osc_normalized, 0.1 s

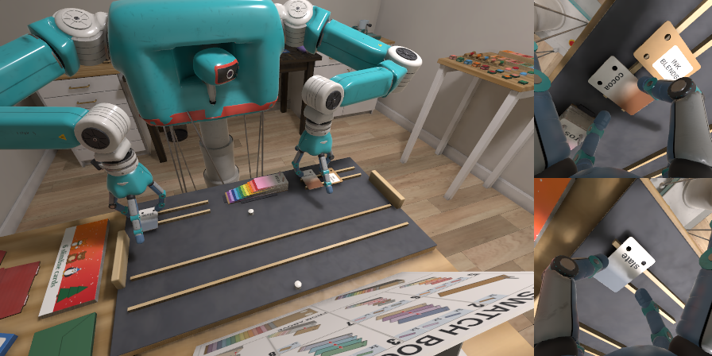R 362 -219 61, 0 0 -100, 0 100 0, 44, tips 0 -29 123, 96 0 109, 0 29 123, -96 0 109. L 355 211 60, 0 0 -100, 0 100 0, 45, tips 0 29 123, 96 0 108, 0 -29 123, -96 0 108. Base. Camera 825 -70 495, -72 24 -65, 31 95 -1

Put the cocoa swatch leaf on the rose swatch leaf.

[0.000, 0.000, -0.009, 0.000, 0.000, 0.000, 0.29, 0.000, 0.000, 0.000, 0.000, 0.000, 0.000, 0.000, 0.000, 0.000, 0.000, 0.000, 0.000, -0.001, 0.000, -0.009, 0.000, 0.000, 0.000, 0.28, 0.000, 0.000, 0.000, 0.000, 0.000, 0.000, 0.000, 0.000, 0.000, 0.000, 0.000, 0.000, 0.000, 0.000, 0.000]
